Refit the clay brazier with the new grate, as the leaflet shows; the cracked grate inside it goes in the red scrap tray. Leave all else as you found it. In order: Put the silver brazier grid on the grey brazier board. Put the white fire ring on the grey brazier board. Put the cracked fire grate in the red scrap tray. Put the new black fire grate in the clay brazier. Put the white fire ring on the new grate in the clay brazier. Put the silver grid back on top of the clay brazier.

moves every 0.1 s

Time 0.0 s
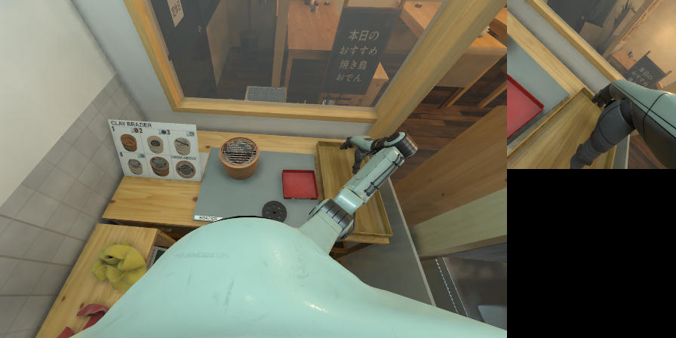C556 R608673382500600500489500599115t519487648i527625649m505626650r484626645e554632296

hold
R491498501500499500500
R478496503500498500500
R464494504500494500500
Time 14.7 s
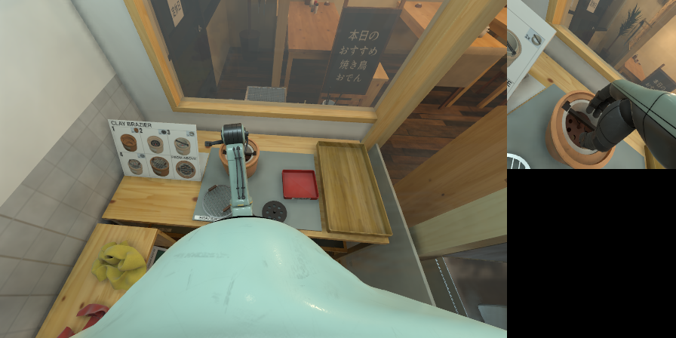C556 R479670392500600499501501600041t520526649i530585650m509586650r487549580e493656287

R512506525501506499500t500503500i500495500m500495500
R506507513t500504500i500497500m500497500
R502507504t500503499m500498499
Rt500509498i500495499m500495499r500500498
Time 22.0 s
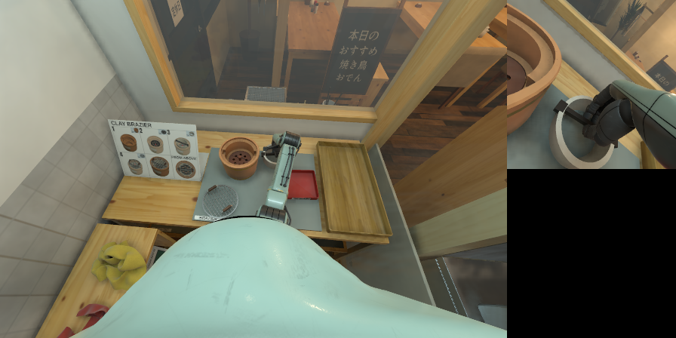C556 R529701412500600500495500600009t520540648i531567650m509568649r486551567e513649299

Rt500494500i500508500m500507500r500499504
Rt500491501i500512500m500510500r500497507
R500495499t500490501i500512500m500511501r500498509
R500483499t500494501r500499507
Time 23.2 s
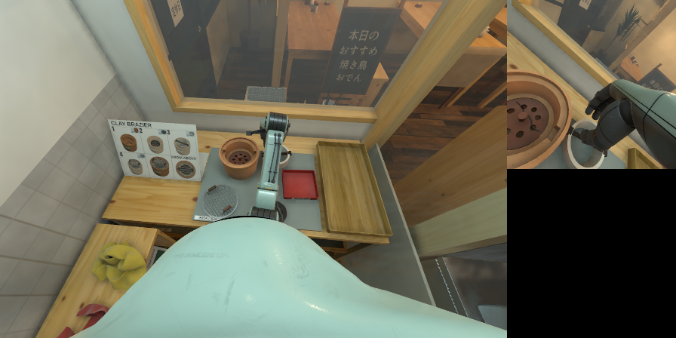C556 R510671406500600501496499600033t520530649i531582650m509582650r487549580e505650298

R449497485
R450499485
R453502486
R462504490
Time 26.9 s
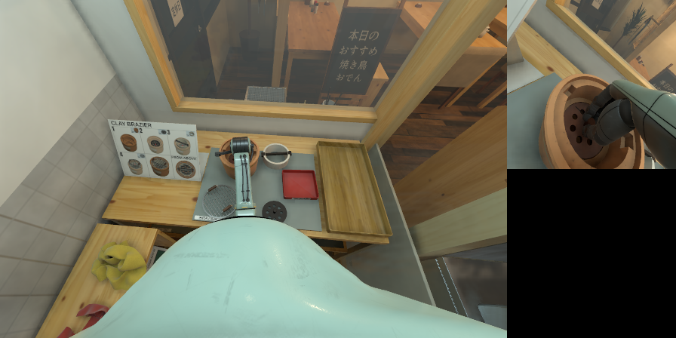C556 R481693397500600500495500600006t520540648i531565650m508565650r487548580e495657284

Rt501511497i499497498m500495498r500500496
Rt501509498
Ri499496499m499494498r500500496
Rr500500497
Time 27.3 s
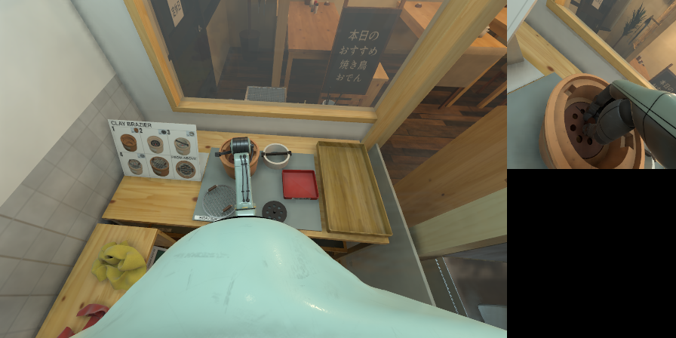C556 R481693397500600500495500600004t520542648i531565650m508564650r487548575e495657284

Rr500500497
Rr500501497
R500496500
R500489500m500496498r500501497
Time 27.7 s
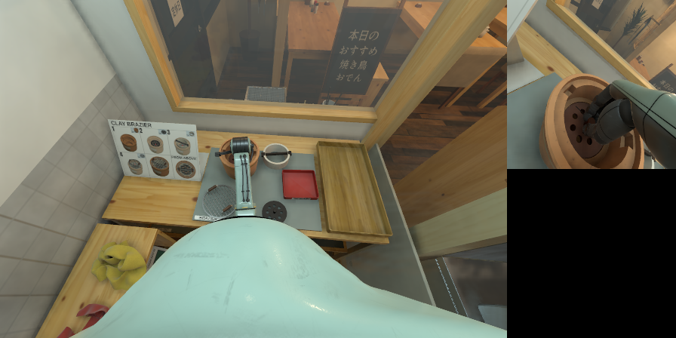C556 R481692397500600500495500600003t520542648i531565650m508563650r487549571e495657284

R500477501t500509497i499495498r500501497
R500465500t500510497i499494498m500495497
R501455499t500511496r500501498
R503449499t500512496i498493497m499494496r500502499
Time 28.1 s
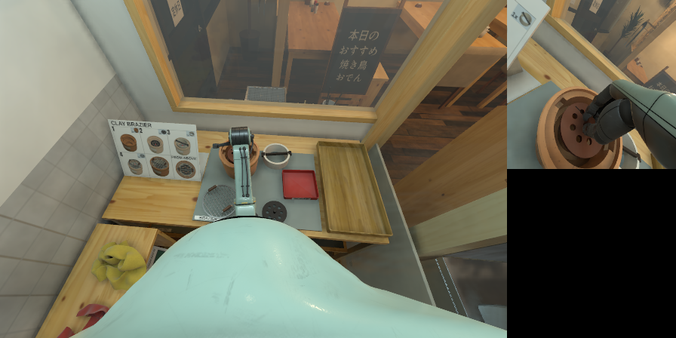C556 R481677397500600501496499600002t520543648i531565650m508564650r486551568e495655288

R514456495t500513496i498492497m499493496
R532473488499501500500
R546488483499502500500
R550495481500502500500
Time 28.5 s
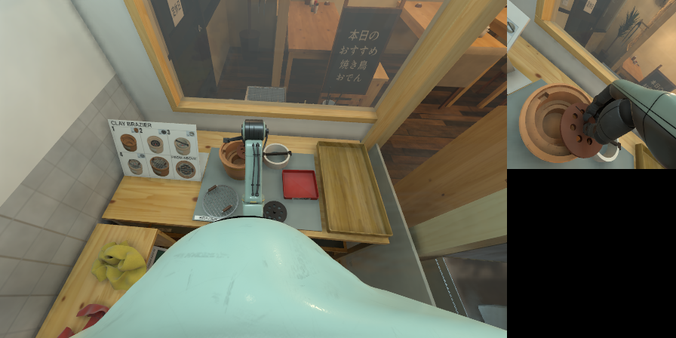C556 R496667392500600501497499600002t520543648i531565650m508563649r486552568e499655289

R550497480500502500500
R549499481499502499500
R548502482499502499500
R548508482499502500500
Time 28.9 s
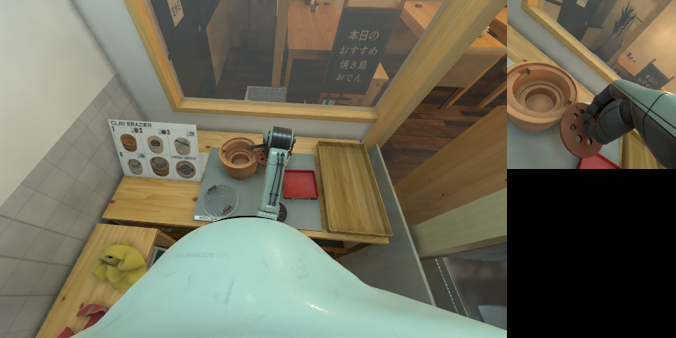C556 R518668384500600500500500600002t520543648i531565650m508563649r486552568e506657283

R547514481500502500500
R545519482500502499500
R543522483500502499500
R542524484500502500500
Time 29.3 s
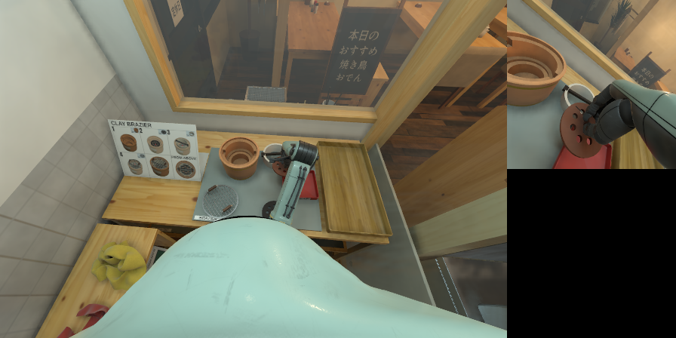C556 R538677376500600500503500600002t520543648i531565650m507563649r486552568e511659276

R542525484500503500500
R542525483500503499500
R537524485
R526523490
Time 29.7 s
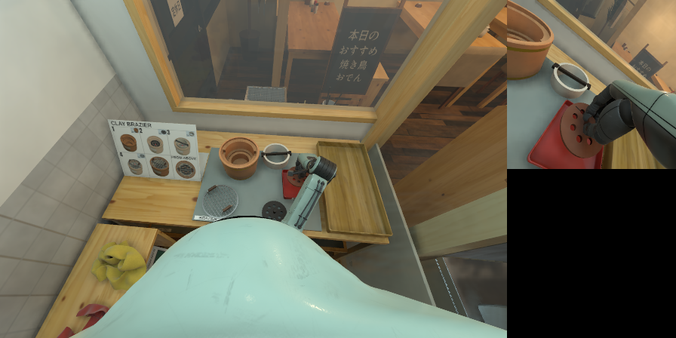C556 R555689370500600500506500600002t520543648i531565650m507563649r486552568e514660271

R514518494
R505511498
R500504500
R499500500
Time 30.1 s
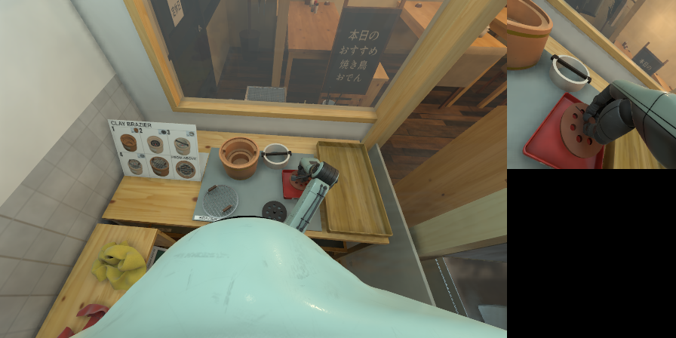C556 R557694369500600500506500600002t520543648i531565650m507563649r486552568e514660270

hold
R500498499500501500500
hold
hold
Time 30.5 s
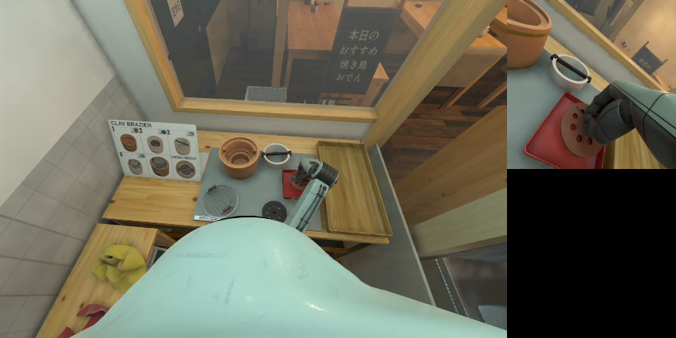C556 R557695369500600500507500600002t520543648i531565650m507563649r486552568e514660269

R499510499503500498500
R499522498506500496500
R499525497
R500519499502500499500
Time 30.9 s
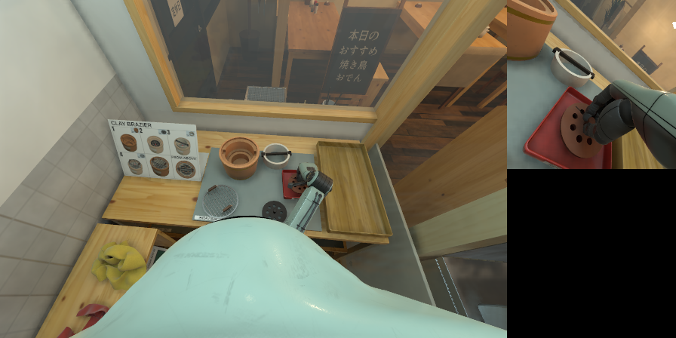C556 R558703369503600505507494600001t520543648i531565650m507563649r486552568e511662265

R500513499t500512496m500494498
R500507499
R500502500
hold
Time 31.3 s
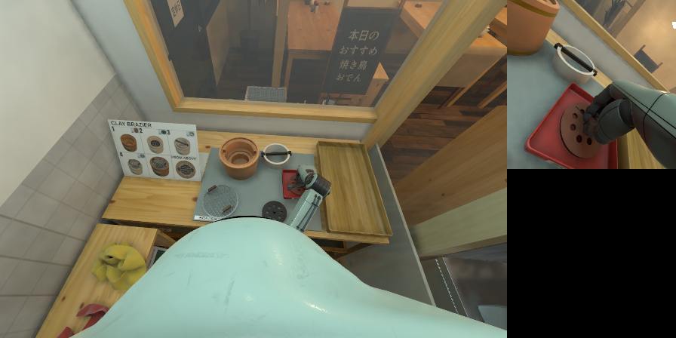C556 R558707369504600506507494600001t520543648i531565650m508563650r486552568e511662264

hold
R499500500t500506499i499496499m500497499
Rt500501500i500501500m500499500
R500499499t500499500m500501500
hold
Rt500499499i500500499m500501499
Ri500501500m500501500
